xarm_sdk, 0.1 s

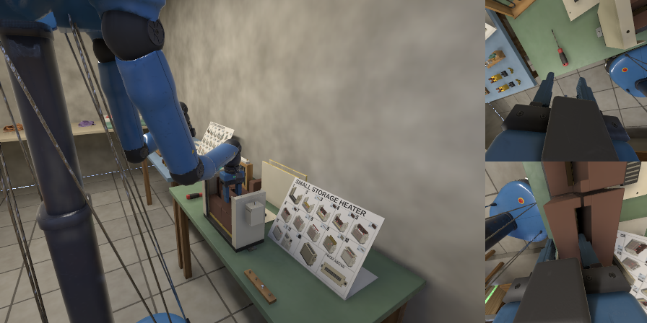R 450 66 206, 1 0 -100, 100 0 1, 47. L 405 438 337, 24 17 -96, -56 -78 -27, 47. Base. Camera -23 -804 708, 49 81 -32, 86 -51 0
right.set_servo_cartesian([450.1, 66.0, 205.7, 179.7, -0.2, 89.9])
right.set_gripper_position(423)
left.set_servo_cartesian([405.4, 438.5, 337.1, -164.0, -5.4, -37.0])
left.set_gripper_position(423)
base.move(0.0, 0.0, 0.0)

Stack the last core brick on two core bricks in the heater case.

right.set_servo_cartesian([449.6, 65.4, 211.4, 179.6, -0.2, 90.0])
left.set_servo_cartesian([409.1, 438.0, 335.8, -164.0, -5.9, -36.5])
left.set_gripper_position(468)
base.move(-0.2, 0.0, 0.0)
